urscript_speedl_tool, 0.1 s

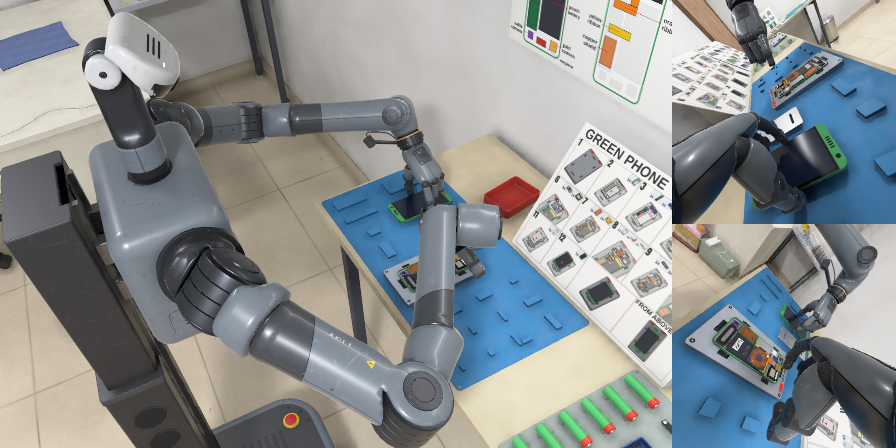R 169 907 818, 25 97 2, -26 5 96, 30, tips 17 15 108, 27 79 109, 6 44 75, -13 40 66. L 103 961 1074, 0 100 0, -54 0 84, 46, tips 17 -3 124, 27 -89 125, 6 -43 75, -13 -40 67. Base. Camera 981, -7 69 72, 99 11 0

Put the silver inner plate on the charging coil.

speedl(in_tool([-0.017, 0.118, 0.017, 0.00, 0.00, 0.00]), a=5) # right
rq_move(177) # right
set_thumb([0.000, 0.000, 0.000]) # right
set_index([0.000, 0.000, 0.000]) # right
set_middle([0.000, 0.000, 0.000]) # right
set_ring([0.000, 0.000, 0.000]) # right
speedl(in_tool([0.000, 0.000, 0.000, 0.00, 0.00, 0.00]), a=5) # left
rq_move(144) # left
set_thumb([0.001, -0.051, 0.000]) # left
set_index([0.001, 0.053, 0.000]) # left
set_middle([0.000, 0.000, -0.011]) # left
set_ring([0.000, -0.002, -0.011]) # left
set_base([0.000, 0.000, 0.00])
